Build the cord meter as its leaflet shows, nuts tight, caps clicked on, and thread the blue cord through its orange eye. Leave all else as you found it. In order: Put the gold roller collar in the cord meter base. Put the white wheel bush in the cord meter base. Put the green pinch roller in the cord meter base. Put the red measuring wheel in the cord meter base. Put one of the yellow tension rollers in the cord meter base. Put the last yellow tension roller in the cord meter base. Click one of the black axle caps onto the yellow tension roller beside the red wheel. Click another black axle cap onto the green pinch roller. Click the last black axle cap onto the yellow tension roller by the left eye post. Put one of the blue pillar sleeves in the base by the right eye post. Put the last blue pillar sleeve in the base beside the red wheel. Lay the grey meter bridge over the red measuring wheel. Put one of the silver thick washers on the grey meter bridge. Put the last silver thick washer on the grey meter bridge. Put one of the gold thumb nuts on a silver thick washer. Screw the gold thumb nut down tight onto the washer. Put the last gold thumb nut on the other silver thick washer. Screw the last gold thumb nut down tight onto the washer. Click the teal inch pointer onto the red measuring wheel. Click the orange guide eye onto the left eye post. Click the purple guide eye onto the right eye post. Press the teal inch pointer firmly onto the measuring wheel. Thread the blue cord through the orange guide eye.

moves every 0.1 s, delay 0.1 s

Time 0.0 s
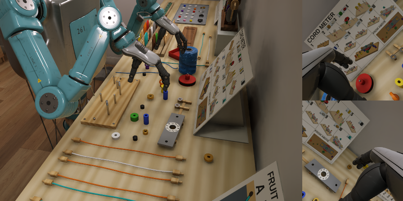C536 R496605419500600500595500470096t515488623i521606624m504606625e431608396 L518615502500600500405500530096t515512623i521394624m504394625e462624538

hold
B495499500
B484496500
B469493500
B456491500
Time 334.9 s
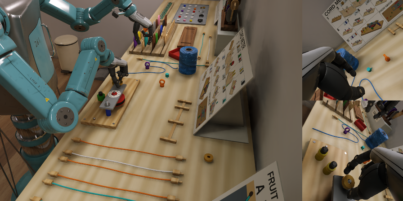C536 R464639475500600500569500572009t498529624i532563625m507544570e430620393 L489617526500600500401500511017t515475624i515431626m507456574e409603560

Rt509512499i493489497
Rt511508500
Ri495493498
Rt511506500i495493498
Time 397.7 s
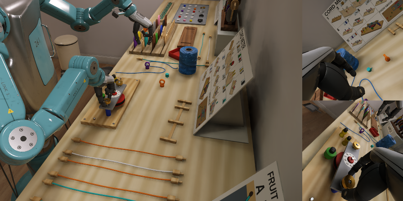C536 R456639441500600500541500591018t509523624i521568625m506544569e424605353 L489617526500600500401500511017t515475624i515431626m507456574e410603560

Rt491508500i508492500
Rt501510500i501491499
Rt508512499i495489497
Rt510511499i493489497
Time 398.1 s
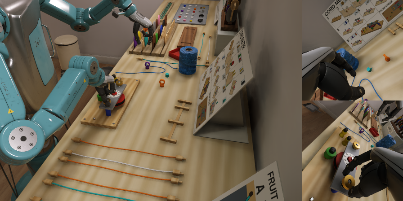C536 R456639441500600500541500591004t499533625i531558625m506544569e424605353 L489617526500600500401500511017t515475624i515431626m507456574e410603560

Rt510507499i494492497
Rt510506499
Rt511506499i495492497
Rt512507498i494492496
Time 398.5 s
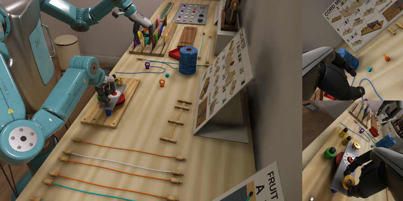C536 R456639441500600500541500591005t502532624i528559625m506544569e424605353 L489617526500600500401500511017t515475624i515431626m507456574e410603560

Rt512508498i493492496
Rt512509497i493491496
Rt512510497i494490496
Rt511512497i495489497
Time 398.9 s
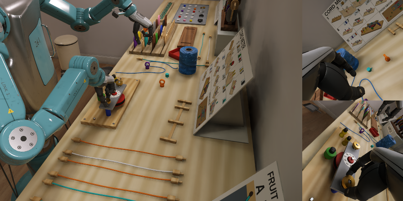C536 R456639441500600500541500591011t507528624i522563625m506544569e424605353 L489617526500600500401500511017t515475624i515431626m507456574e410603560

Ri497489497
Rt503499500i497501500
Rt501496499i499504499
Rt500496499i501504499
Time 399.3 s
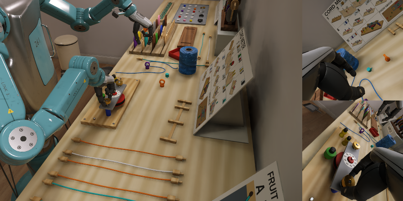C536 R456639441500600500541500591015t514525625i515566626m506544569e424605353 L489617526500600500401500511017t515475624i515431626m507456574e410603560

Rt495499500i506502500
Rt489502500i512498500
Rt485507500i514494500
Rt488509500i511492500
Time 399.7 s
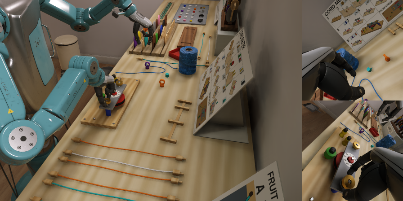C536 R456639441500600500541500591017t506524624i524567625m506544569e424605353 L489617526500600500401500511017t515475624i515431626m507456574e410603560

Rt496509500i503491500
Rt505511499i497489498
Rt509512499i493488497
Rt511508500i494491497
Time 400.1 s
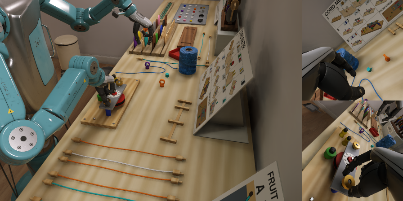C536 R456639441500600500541500591003t500533624i530558625m506544569e424605353 L489617526500600500401500511017t515475624i515431626m507456574e410603560

Rt510507500
Rt511507499i494492497
Rt511507498i493492496
Rt513508498i493492496
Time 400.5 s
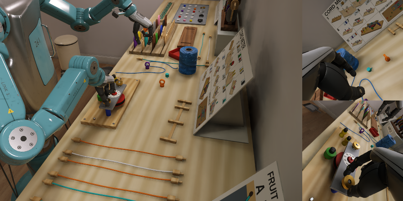C536 R456639441500600500541500591006t502531625i527560626m506544569e424605353 L489617526500600500401500511017t515475624i515431626m507456574e410603560

Rt513509497i493491496
Rt513510497i494490496
Rt512511497i495489496
Rt510513497
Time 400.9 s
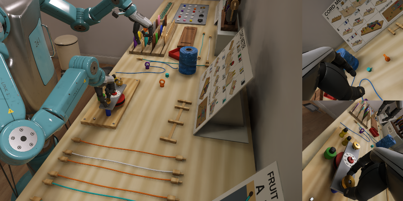C536 R457639441500600500541500591013t509527624i519564626m506544569e424605353 L489617526500600500401500511017t515475624i515431626m507456574e410603560

Rt504501500i497500500
Rt502498500i498503500
Rt502497499i499504499
Rt498498499i503502499
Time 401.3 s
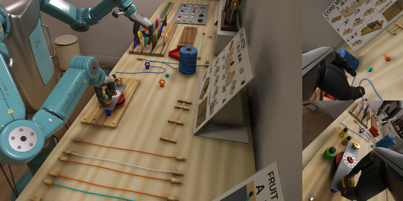C536 R457639441500600500541500591017t513524625i515567626m506544569e424605353 L489617526500600500401500511017t515475624i515431626m507456574e410603560

Rt491501500i509499500
Rt486505500i514495500
Rt486508500i513492500
Rt493508500i507492500
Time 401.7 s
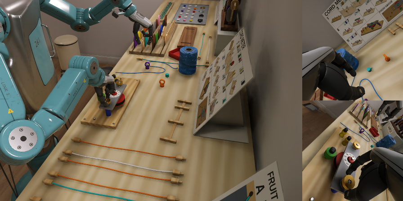C536 R456639441500600500541500591014t503526624i527566625m506544569e424605353 L489617526500600500401500511017t515475624i515431626m507456574e410603560

Rt502510500i499491499
Rt509512499i494489497
Rt510511499i493488497
Rt511507499i494491497
Ri494491497
